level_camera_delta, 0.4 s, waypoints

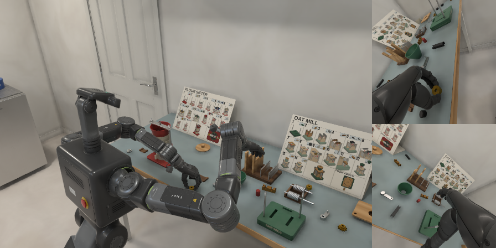R 194 719 1027, 0 100 0, 70 0 71, 96, tips 13 -27 114, 21 122 114, 4 122 115, -13 123 111, -29 119 91. L -30 975 1207, 0 100 0, -100 0 8, 19, tips 15 -29 124, 24 -64 125, 6 -63 125, -10 -40 61, -21 -40 55. Base. Camera 991, -3 46 89, 100 6 0

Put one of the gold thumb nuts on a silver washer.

R500500500500500500500t502498500i500500499m500500500r500500500l500500500 L500484500500498500486t501491498i499506498m500505498r500499496l500500498 B500500500
